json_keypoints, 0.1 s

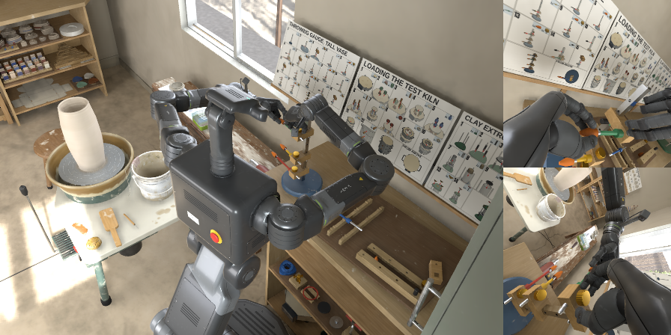R 474 106 312, 45 1 -89, -5 100 -1, 26, tips 15 27 124, 24 70 126, 6 66 125, -9 41 56, -22 41 52. L 502 218 284, -24 -91 -34, -97 26 0, 8, tips 15 -35 125, 24 -57 125, 6 -59 126, -10 -43 56, -22 -42 51. Base. Camera -604 -685 1315, 53 51 -67, 69 -72 0
{"right": {"points": [420.0, 104.5, 418.8, 475.3, 82.6, 312.1, 473.0, 128.8, 311.4], "thumb": [15.1, 27.1, 123.7], "index": [24.0, 70.5, 125.6], "middle": [6.2, 66.3, 125.0], "ring": [-9.4, 41.4, 56.4], "little": [-22.1, 40.7, 51.9]}, "left": {"points": [530.6, 326.7, 325.0, 488.0, 221.3, 283.9, 515.1, 214.1, 283.9], "thumb": [14.5, -35.1, 125.0], "index": [23.9, -57.2, 125.3], "middle": [5.8, -58.9, 125.5], "ring": [-10.1, -42.8, 56.0], "little": [-21.9, -41.9, 51.0]}, "base": [0.0, 0.0, 0.000]}

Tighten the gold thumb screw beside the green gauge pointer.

{"right": {"points": [425.3, 83.6, 419.7, 484.3, 86.5, 312.8, 464.4, 127.6, 312.7], "thumb": [15.2, 27.5, 123.7], "index": [23.9, 68.9, 125.3], "middle": [6.2, 65.7, 124.9], "ring": [-9.3, 41.5, 56.1], "little": [-21.9, 40.7, 52.1]}, "left": {"points": [530.4, 327.1, 325.4, 491.8, 220.7, 284.2, 511.1, 215.6, 284.2], "thumb": [14.2, -44.3, 122.5], "index": [22.4, -54.8, 124.3], "middle": [5.7, -53.0, 122.9], "ring": [-10.2, -43.0, 56.4], "little": [-21.5, -42.0, 51.0]}, "base": [0.0, 0.1, 0.000]}
